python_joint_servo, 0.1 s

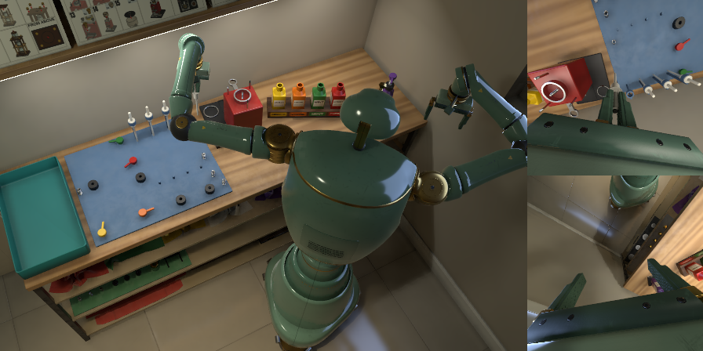R joints 126 57 -95 114 -112 127 -166, 397 -260 1186, 0 0 -100, 0 100 0, 110. L joints 100 104 -73 93 145 -142 60, 273 635 1128, 1 2 -100, -28 96 2, 9. Torso joints 350. Base. Camera -853 30 2451, 53 15 -83, 33 -94 4
right.servo_j([2.203, 0.991, -1.653, 1.994, -1.952, 2.221, -2.898])
right.gripper.move(0.110)
left.servo_j([1.753, 1.811, -1.279, 1.623, 2.523, -2.481, 1.053])
left.gripper.move(0.009)
torso.move(0.350)
base.move(0.000, 0.000, 0.000)

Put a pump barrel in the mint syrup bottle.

right.servo_j([2.198, 0.992, -1.654, 1.995, -1.953, 2.216, -2.896])
left.servo_j([1.617, 1.921, -1.187, 1.855, 2.589, -2.395, 1.089])
left.gripper.move(0.000)
torso.move(0.351)
